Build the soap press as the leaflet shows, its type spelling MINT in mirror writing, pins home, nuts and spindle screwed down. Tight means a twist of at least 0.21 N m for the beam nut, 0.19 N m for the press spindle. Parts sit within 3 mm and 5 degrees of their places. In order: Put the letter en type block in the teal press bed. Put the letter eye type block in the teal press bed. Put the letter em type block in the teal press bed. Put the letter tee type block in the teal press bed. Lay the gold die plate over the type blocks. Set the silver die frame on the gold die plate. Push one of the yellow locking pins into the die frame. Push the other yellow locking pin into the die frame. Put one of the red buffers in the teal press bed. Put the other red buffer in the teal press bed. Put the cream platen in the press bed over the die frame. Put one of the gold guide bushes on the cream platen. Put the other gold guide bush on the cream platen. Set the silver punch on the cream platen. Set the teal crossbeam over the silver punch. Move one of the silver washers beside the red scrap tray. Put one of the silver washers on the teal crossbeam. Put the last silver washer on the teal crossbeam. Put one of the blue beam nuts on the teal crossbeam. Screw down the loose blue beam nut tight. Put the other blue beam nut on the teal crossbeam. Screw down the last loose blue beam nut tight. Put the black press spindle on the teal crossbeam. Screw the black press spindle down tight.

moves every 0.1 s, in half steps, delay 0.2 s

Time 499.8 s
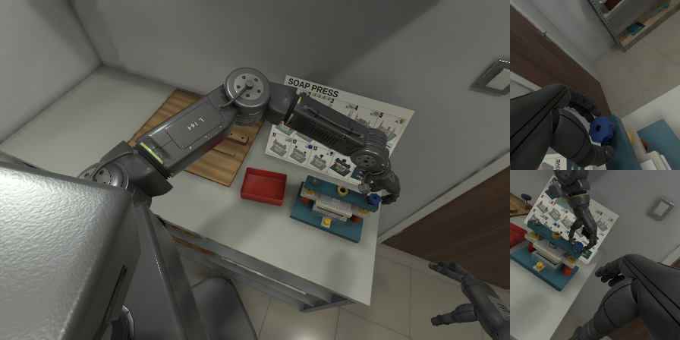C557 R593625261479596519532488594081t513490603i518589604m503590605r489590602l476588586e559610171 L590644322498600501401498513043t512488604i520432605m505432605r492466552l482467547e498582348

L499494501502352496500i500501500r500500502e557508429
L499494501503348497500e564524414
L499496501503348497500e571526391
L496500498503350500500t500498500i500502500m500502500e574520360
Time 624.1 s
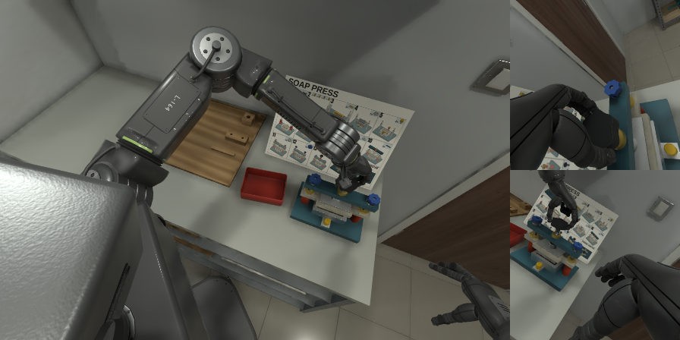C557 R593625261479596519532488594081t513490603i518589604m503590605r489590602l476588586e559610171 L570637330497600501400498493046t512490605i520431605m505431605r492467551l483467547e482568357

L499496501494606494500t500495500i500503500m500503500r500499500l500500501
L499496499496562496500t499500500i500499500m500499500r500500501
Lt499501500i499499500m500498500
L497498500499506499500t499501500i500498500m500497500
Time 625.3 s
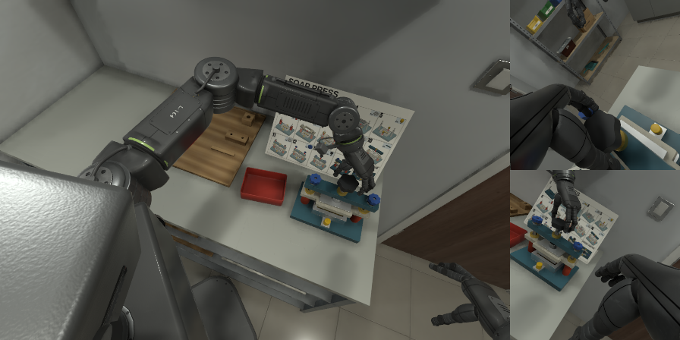C557 R593625261479596519532488594081t513490603i518589604m503590605r489590602l476588586e559610171 L570637330501600500426500567066t512500605i520421606m505421605r492466554l482467547e481585361

L497500500501440501500l500500502
L497500500500400500500
L497498497499378499500
L496496496499370496500e508438482
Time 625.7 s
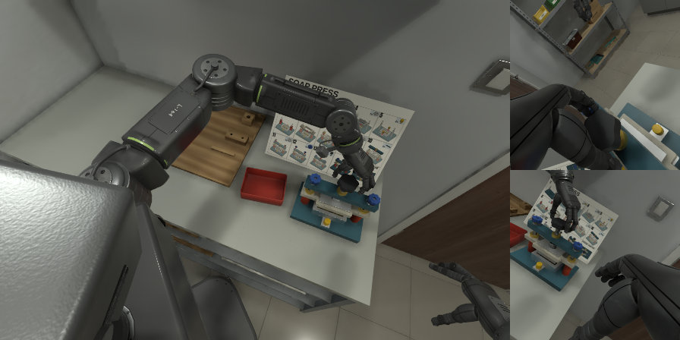C557 R593625261479596519532488594081t513490603i518589604m503590605r489590602l476588586e559610171 L570637331499600501416499555067t513500605i520421606m505421605r492467555l482467549e481583362

L497496494499362496500
L500496497500356497500
L503494500502350496500e572470442
L501494501504346496500e588464421
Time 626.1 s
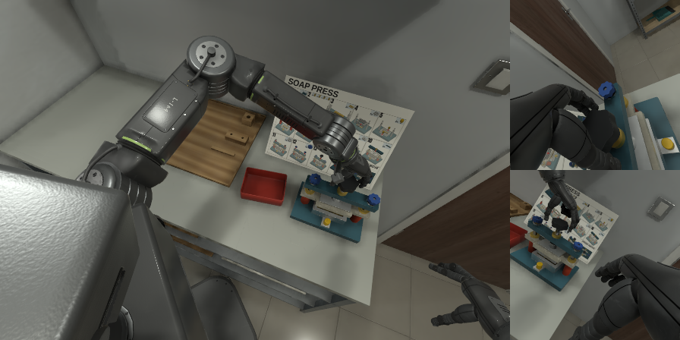C557 R593625261479596519532488594081t513490603i518589604m503590605r489590602l476588586e559611171 L569637330498600500401498488067t513500605i520421606m505421605r492466555l482467550e480573360

L500496500506346497500e599446392
L497496500504346499500e604446371
L497496500506346500500e601454354
L497494500506356500500t500499500i500502500m500503500e590462345
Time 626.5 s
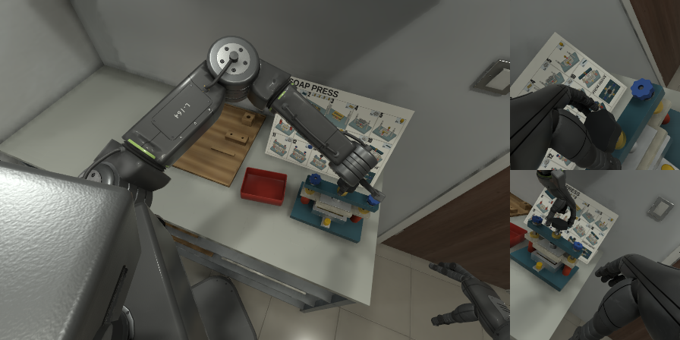C557 R593625261479596519532488594081t513490603i518589604m503590605r489590602l476588586e559610171 L570637330499600498440498420067t513500605i520421606m505421605r492466555l482467550e491568350

L499492499506400500500t500493500i500508500m500509500e562474380
L497492497503458500500t500490500i500511500m500512500e530480430
L496494498501530499500t500490500i500511500m500512500e490476496
L494498503500588500500t500491500i500508500m500502500e457490563
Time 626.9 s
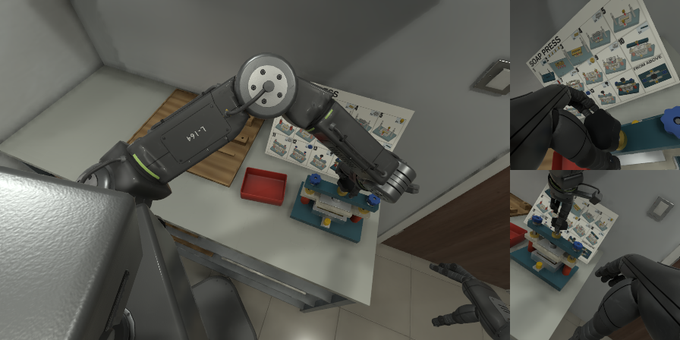C557 R594625261479596519532488594081t513490603i518589604m503590605r489590602l476588586e559610171 L570637330499600500505500400057t513497605i520427606m505427605r492466555l482467550e505560328

L494500500500626500500t500502500i500499500e432502603
L496500498500644500500t499495500i499501500m501503499r500500499e416532632
L496498498499650499500t498488498i499504499m500507498r500500498l501500498e409544631
L496496498499652499500t499483498i499507499m500508498r500500497
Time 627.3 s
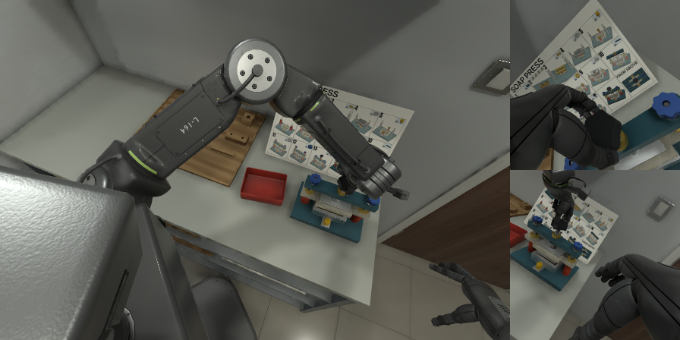C557 R593625261479596519532488594081t513490603i518589604m503590605r489590602l476588586e559610171 L570637331499600501464500407050t514493605i520431606m505431606r492466555l482467550e501558333

L496496498499652499500t500485498i500508499e411558601
L496496498500652497500t500483498i500510499m500511498r500500498l501500498
L496496498499646496500r500500498
L499494499499640496500r500500498l500500498
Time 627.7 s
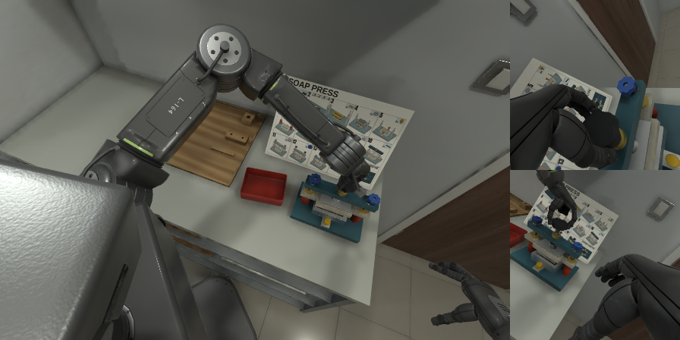C557 R593625261479596519532488594081t513490603i518589604m503590605r489590602l476588586e559610171 L570637330498600500408498462047t513490605i520431605m505431605r492466553l483467548e487564351

L500496500499640496500r500500498l500500498e486606535
L499496501497640494500t501487498i499509499m501510498
L497496500494610494500t500494500i500503500m500504500l501500500
L497496500494562494500t500499500i500499500m500499500r500500501l500500501
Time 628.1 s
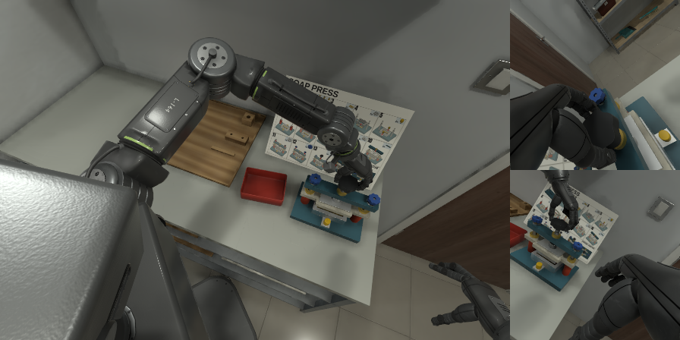C557 R593625261479596519532488594081t513490603i518589604m503590605r489590602l476588586e559611171 L570637330498600502407497536046t512491605i520432605m504432605r492467550l483467545e480574360

L496496498497494497500t499500500i500498500m500498500
L496496498500434500500t499500500i500497500m500497500l500500501
L496496498500394500500t499501500i500497500m500497500e489424494
L497498497500378500500t500504500i500495500m500495500e496424487
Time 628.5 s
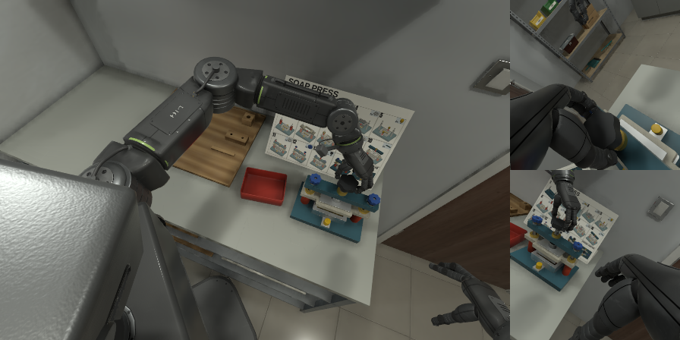C557 R593625261479596519532488594081t513490603i518589604m503590605r489590602l476588586e559610171 L570637331500600500421500561050t512493605i520430605m504430605r492467551l482467546e481585361

L497498497500370497500t501508500i500492500m500492500r500500502l500500501
L497498497500362497500i500494500
L500496500502356496500m501496500l500500501
L501496501503350494500r499500502l500500501e575474440
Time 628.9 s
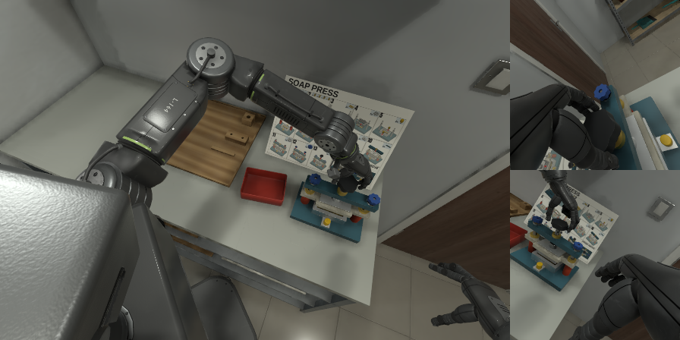C557 R593625261479596519532488594081t513490603i518589604m503590605r489590602l476588586e559610171 L570637330498600500400498502063t512498605i520423605m504423605r492467552l482467547e480574360

L503496500504348496500l500500501e590466417
L500496500506348497500l500500501e600450388
L499496499506348500500r500500501l500500501e601448368
L496496501506348500500l500500502e598454351
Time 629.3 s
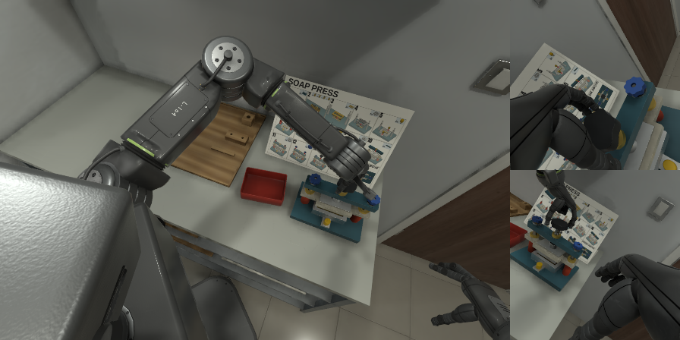C557 R593625261479596519532488594081t513490603i518589604m503590605r489590602l476588586e559610171 L570638330499600498429498430067t513501605i520421605m505421605r492467554l482467548e489569353

L496492498506366500500t500497500i500504500m500504500r500499501e584464353
Lt500491500i500510500m500510500e555476392
L499490499504472499500t500489500i500512500m500512500
L497496500501544499500t500490500i500512500m500512500
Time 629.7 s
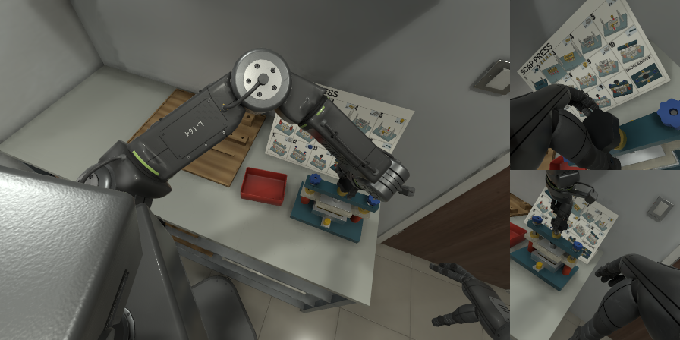C557 R594625261479596519532488594081t513490603i518589604m503590605r489590602l476588586e559611171 L570638331499600499498499400063t513499605i520424605m505423605r492466555l482467550e503561332

L496498501500596500500t500490500i499500500m500502500e452490571
L494498500499630501500t500499500i499500500e428506610
L496498498499644501500t500492499i499503499m500503498r500500499l500500499e413536635
L497498500500650500500t499487498i500508499m500508498r500500497l501500498
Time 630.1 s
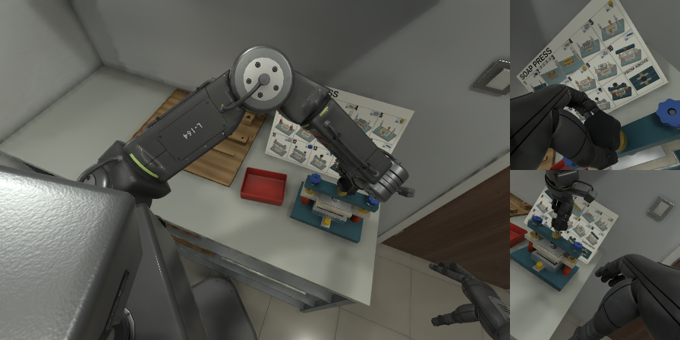C557 R593625261479596519532488594081t513490603i518589604m503590605r489590602l476588586e559610171 L570637331499600500478500402048t514492605i520431606m505431606r492466555l482467550e503557329

L497498500500652497500t498485498i500509499m500509498
L494498500500652497500t499483497i500510499m500510498l501500498e411556598
L493498498500650497500r500500498l501500498
L494496500499646496500r500500498
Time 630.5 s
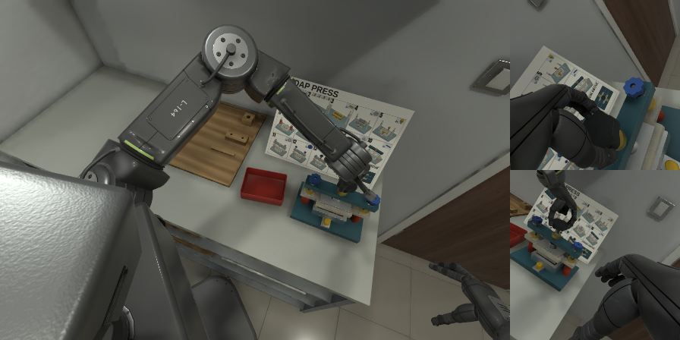C557 R593625261479596519532488594081t513490603i518589604m503590605r489590602l476588586e559610171 L570637330498600500415499447046t513491605i520432605m505431605r492466553l482467548e490562348

L496496501499640496500t500484498r500500498l500500498e462590550
L497496503497640494500
L498496504496636496500t500488499i499507500m500508499r500500498
L497496503496600496500t500496500i500502500m500503500r500499500
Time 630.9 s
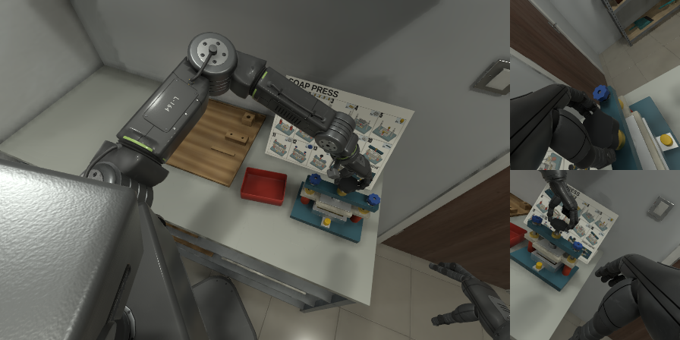C557 R593625261479596519532488594081t513490603i518589604m503590605r489590602l476588586e559610171 L570638330498600502402498522046t512490604i521432605m505431605r492466551l482467546e480571359

L499496501494550497500t499500500i500499500m500499500r500500501l501500501
L497496500497482497500t499500500i500499500m500498500
L497498500499426499500t498501500i500498500m500497500
L496498498500390500500t499501500i500497500m500497500
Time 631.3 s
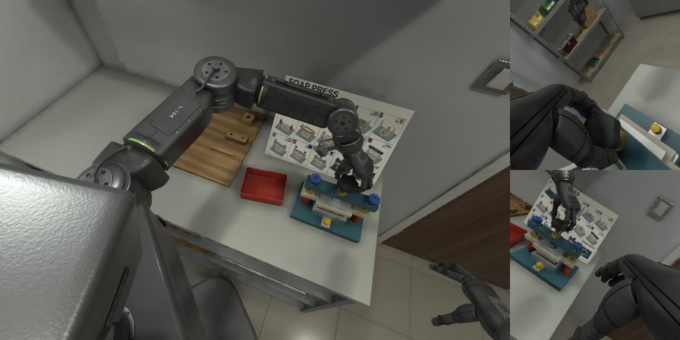C557 R593625261479596519532488594081t513490603i518589604m503590605r489590602l476588586e559611171 L570637330500600501424500565049t514492605i521431605m505430605r492466551l483467546e481585361

L496498496499376499500t500505500i499495500m500495500r500500501l500500501e500430486
L497496497499368499500t500508500i499491500m500492500r500500502
L499496499499360496500i499493500m500494500r500500503l500500501
L501496501502354496500i500497500m500497500r500500502l500500501
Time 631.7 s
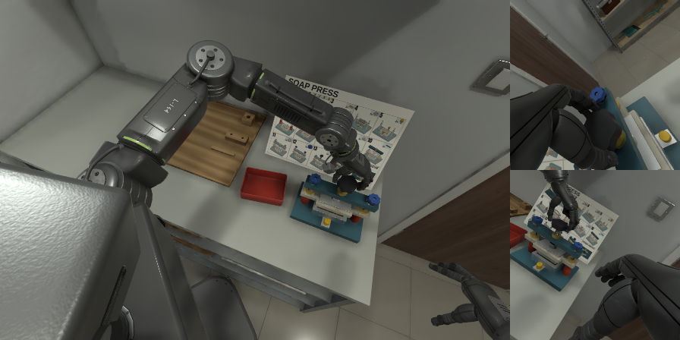C557 R593625261479596519532488594081t513490603i518589604m503590605r489590602l476588586e559610171 L570638330498600501401498516057t513495605i520426605m505425605r492466552l483467547e479576361

L501496501503350494500r500500502l500500501e578474437
L500496500504348496500l500500501e593462412
L499496499504348499500l500500502e602446384
L499496499506346500500e602448364
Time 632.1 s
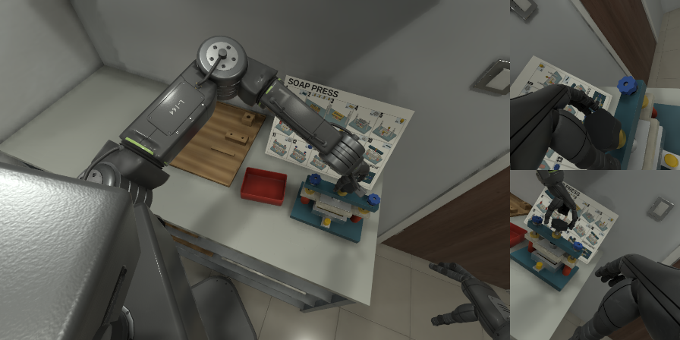C557 R593625261479596519532488594081t513490603i518589604m503590605r489590602l476588586e559610171 L570638330499600499418498443067t512500605i520421605m505421605r492466555l482467548e486571355

L497496500504346502500e598454345
L497492497506374500500t500495500i500505500m500506500e580468358
Lt500489500i500511500m500511500e551480399
L497492497503464500500t500489500i500512500m500512500
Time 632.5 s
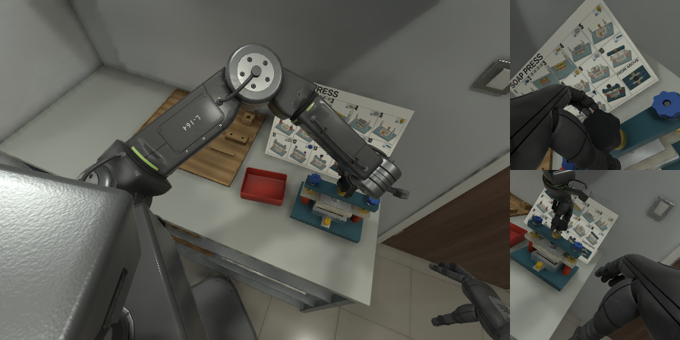C557 R593625261479596519532488594081t513490603i518589604m503590605r489590602l476588586e559610171 L570638331499600499485499401067t512500605i520421605m505421605r492466555l482467550e501563337

Lt500489500i500511500m500512500
Lt500494500i499500500m500501500
Li499501500m500502499
L497498497t501488499i499504500m500504499r500500498l500500498
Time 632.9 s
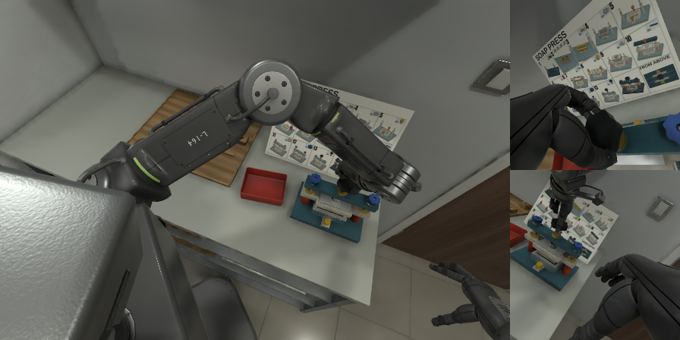C557 R593625261479596519532488594081t513490603i518589604m503590605r489590602l476588586e559610171 L570637331499600500509500400048t513492605i521431606m505431606r492466555l482467550e506560325

Lt501484498i499508499m500508498
Li499509499r500500497l501500498
L496498501499524499500t501480496i499512498m500512497l501500498
L496498501500568500500t501478496r500500498e468484544
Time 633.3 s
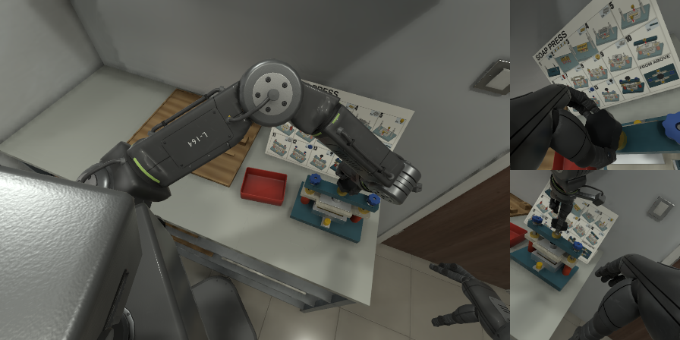C557 R593625261479596519532488594081t513490603i518589604m503590605r489590602l476588586e559610171 L570637330499600500509501400047t513490605i520430605m505430605r492466553l482467548e506560325

L497498500500608500500t501476495i499514498m500514497r500500498l500500498e444494586
L496500498500636500500t502475495r500500498l500500498e425512618
L496498498499646499500e412538634
L496498498499650499500r500500498l500500498
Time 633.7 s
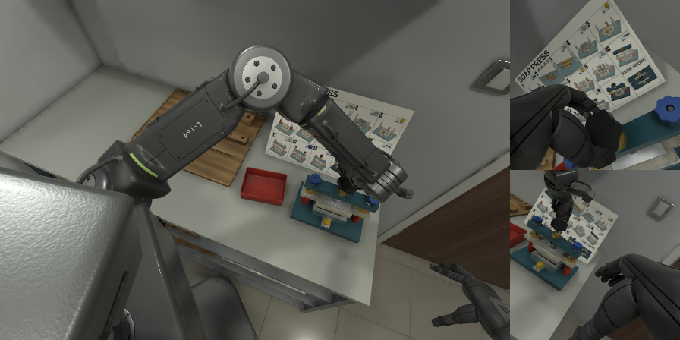C557 R593625261479596519532488594081t513490603i518589604m503590605r489590602l476588586e559610171 L570637330499600501474500403046t512490605i520431605m505431605r492467551l483467546e503558330

L496500498499650499500e408558612
L496500498499652499500
L496500498499648499500r499499499l500499499
L496498498497644497500
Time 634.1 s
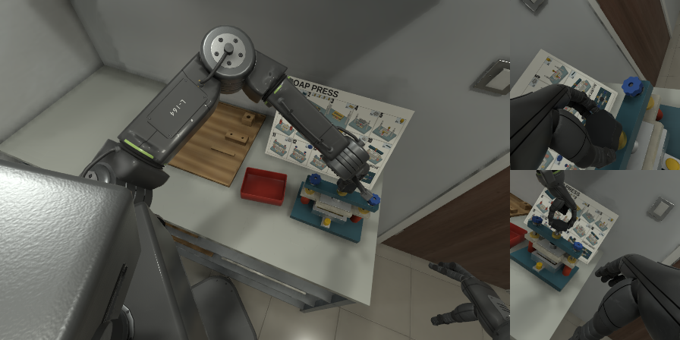C557 R593625261479596519532488594081t513490603i518589604m503590605r489590602l476588586e559611171 L570637330498600501413499451046t512490605i520431605m505431605r492467549l482467544e489563349

L497498500499638496500e471592545
L497498500496640496500
L497498500496630496500t502484498i499509500m500509499l500499500
L497498500496592496500t500496500i500502500m500502500l500499500
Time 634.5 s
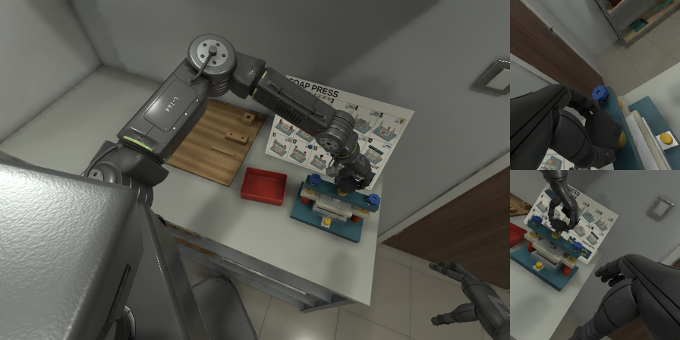C557 R593625261479596519532488594081t513490603i518589604m503590605r489590602l476588586e559610171 L570638330498600502403498526046t512490605i520431605m505431605r491466548l482466543e480572359

L497498500496536496500t499500500i500499500m500499500l500501500
L497498500499468499500t499501500i500498500m500498500l500501500
L497498500500416500500t499501500i500498500m500498500
L496498498500386500500t500502500i500498500m500497500e495418489
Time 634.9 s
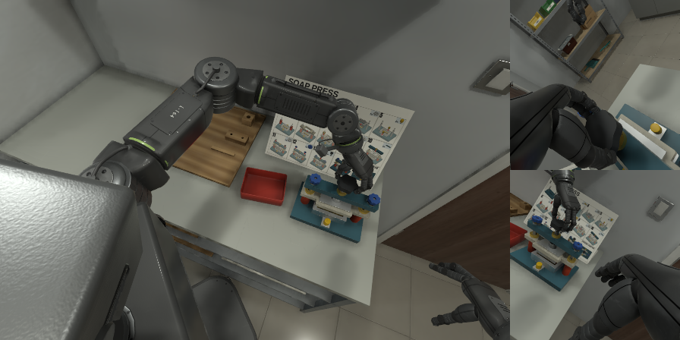C557 R593625261479596519532488594081t513490603i518589604m503590605r489590602l476588586e559610171 L570638330500600500424500564049t512492605i520430605m505430605r491466548l482466543e481585361

L497498497500374497500t500507500i500494500m500494500r500500502l501500501e502430484
L497496497500368497500t501509500i500491500m500491500l501501502
L500496497500360494500m501494500r500500504l501501504
L501494499502354496500t501503500i500498500m501498500
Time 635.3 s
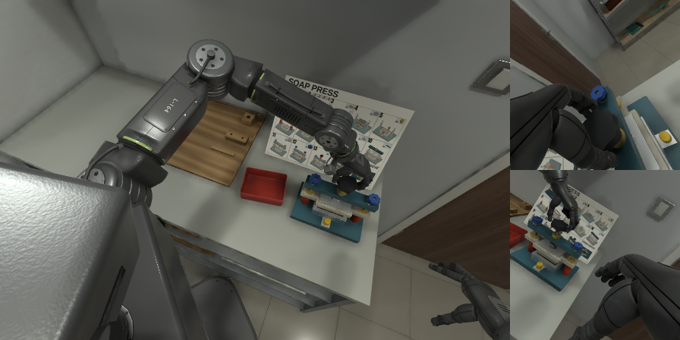C557 R593625261479596519532488594081t513490603i518589604m503590605r489590602l476588586e559610171 L570638330498600501401498512059t512496605i520425605m505425605r491466549l482466544e479576361

L500496500503348494500e581470431
L500496500504348496500r500500502l500500501e594454405
L497496500504348499500l500500501e602442378
L497496500506348500500r500500502l500500501e601450362
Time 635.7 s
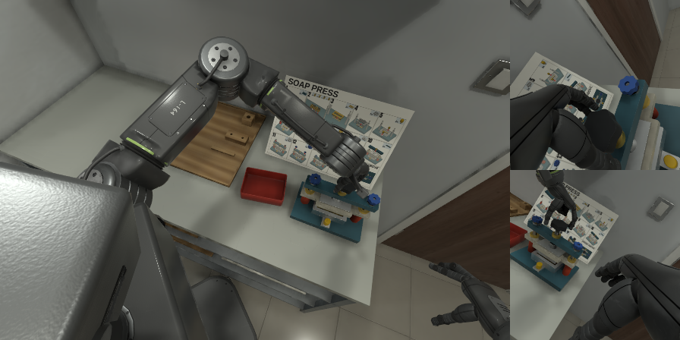C557 R593625261479596519532488594081t513490603i518589604m503590605r489590602l476588586e559610171 L570638330499600499421498439068t513501605i520421605m506421605r491466552l482467547e487571355

L497494500504348502500m500501500r500500502l500500502e597458344
L499492499506382500500t500495500i500506500m500507500e574472366
L500490497504432499500t500490500i500512500m500512500e545482411
L499492499503502500500t500490500i500511500m500512500e505476468
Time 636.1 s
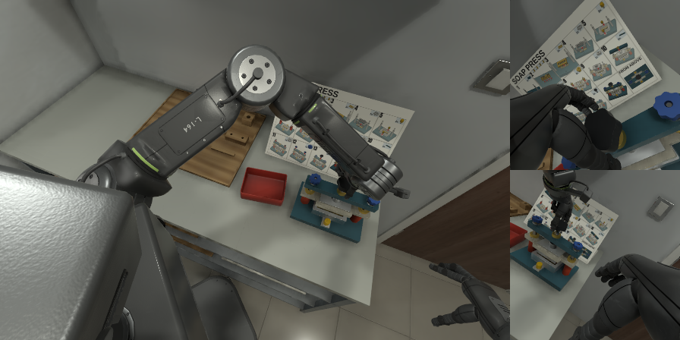C557 R593625261479596519532488594081t513490603i518589604m503590605r489590602l476588586e559610171 L570638331499600499489499401067t513501605i520421605m506422605r491466555l482467549e501563336

L496498501500566500500t500490500i500511500m500512500e472478529
L494500500500612500500t500491500i500499500m500499500e443490582
L494500497500636500500t500495500i499501500m500502499e424512617
L494498497500646500500t500485498i499506499m500506498r500500498l500499498e410540635
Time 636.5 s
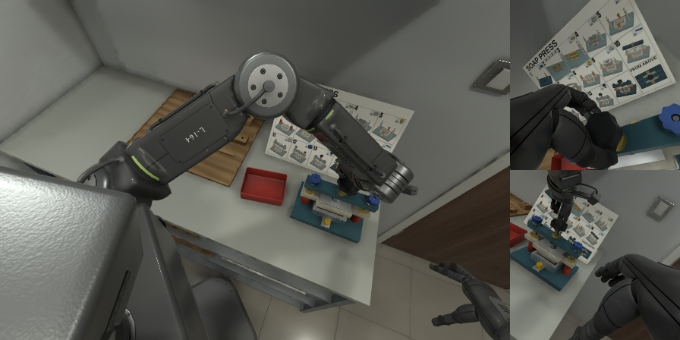C557 R593625261479596519532488594081t513490603i518589604m503590605r489590602l476588586e559610171 L570638331499600500489500401048t513493605i521433606m506432606r491466555l482467550e504558327

L494498500499648499500t500478496i499513498m500513497l501500498
L496498501500630497500t499478496m500514497r500500498l501500498
L494498500500604497500t499476495i499515498m500516496r500500498l501499498e436548575
L494498500500580497500i498514498r500500498l501500498
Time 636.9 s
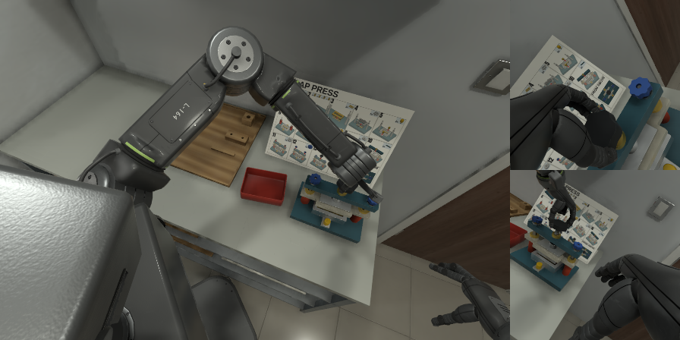C557 R593625261479596519532488594081t513490603i518589604m503590605r489590602l476588586e559611171 L570638330499600500423499436046t514490605i520432605m505431605r491466553l482467548e492561345

L497498500500566497500r500500498l500500498
L497498500499562499500r500500498l500500498
L497498500499560499500
L497498500499550499500t496476495m500514497r500500498l500500498
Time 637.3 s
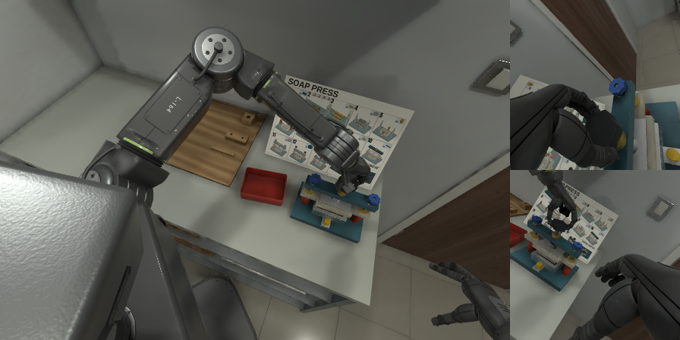C557 R593625261479596519532488594081t513490603i518589604m503590605r489590602l476588586e559611171 L570638330500600501403500475046t516490605i520432605m505432605r492466551l482467546e484567355

L497496500499540499500
L497498500500486500500t493476495i500514498r500499498l500499499
hold
Lt491475495l500499499
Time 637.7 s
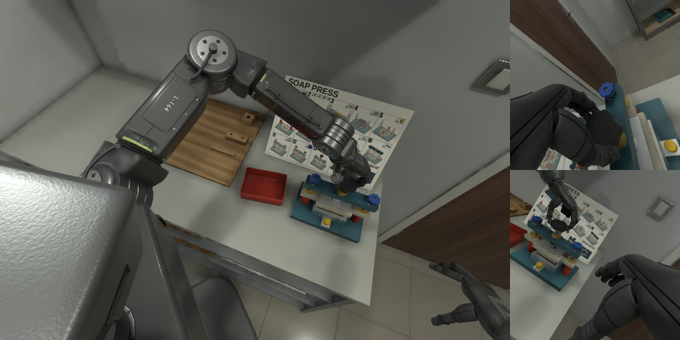C557 R593625261479596519532488594081t513490603i518589604m503590605r489590602l476588586e559611171 L570638331500600500400500500046t518490605i519432605m504433605r492466549l482467544e481570358

hold
Lr500499499l500499499
L496498501500502500500t497471493i499515498m501516496
L496498501500506500500t497469492m501516495
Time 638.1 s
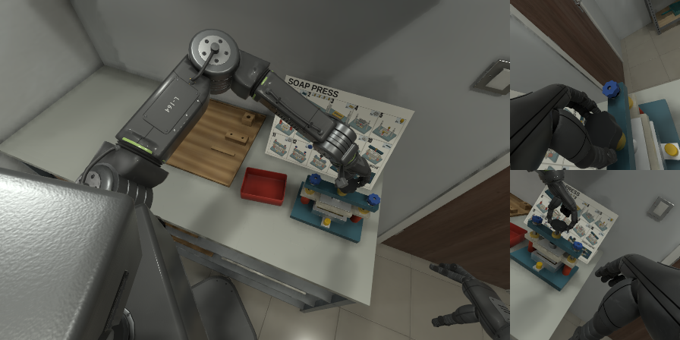C557 R593625261479596519532488594081t513490603i518589604m503590605r489590602l476588586e559611171 L570638330500600501401500488046t513491605i520433605m505432606r492465548l482465543e482569357

L496498501500510500500
L496498501500514500500
hold
L497498500500498500500
